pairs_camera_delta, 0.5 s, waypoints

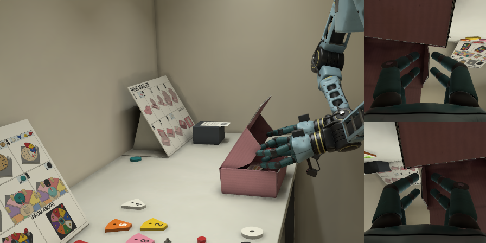R 291 56 1430, -88 24 41, -40 8 -91, 21, tips 19 -19 131, 19 19 131, -19 19 131, -19 -20 131. L 226 96 1249, -91 26 33, -25 31 -92, 22, tips 18 19 131, 19 -19 131, -19 -19 131, -19 19 131. Base. Camera 1263, -4 -98 -20

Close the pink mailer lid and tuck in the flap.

R: position x=+69 y=-40 z=-34 rotation rx=-1.3 ry=+0.2 rz=+0.5 grip=+2 thumb thumb_x=+0 thumb_y=-2 thumb_z=+0 index index_x=+0 index_y=+2 index_z=+0 middle middle_x=+0 middle_y=+1 middle_z=+0 ring ring_x=+0 ring_y=-1 ring_z=+0 | L: position x=+51 y=-13 z=-29 rotation rx=-1.4 ry=+3.2 rz=-4.9 grip=+1 thumb thumb_x=+0 thumb_y=+0 thumb_z=+0 index index_x=+0 index_y=+0 index_z=+0 middle middle_x=+0 middle_y=+0 middle_z=+0 ring ring_x=+0 ring_y=+0 ring_z=+1 | base forward=+0 left=+0 turn_left=+0.0
